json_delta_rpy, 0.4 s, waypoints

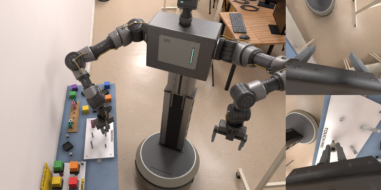R 416 -324 68, 0 0 -100, 85 -52 0, 20. L 465 351 372, 0 0 -100, 0 100 0, 110. Base. Camera 1271 253 1359, -67 -26 -70, -38 93 2

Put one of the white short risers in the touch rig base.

{"right": {"position": {"x": -0.2, "y": 0.1, "z": -2.5}, "rotation": {"roll": 0.0, "pitch": -0.1, "yaw": 0.1}, "grip": 0.00}, "left": {"position": {"x": 0.1, "y": 0.5, "z": -0.2}}}
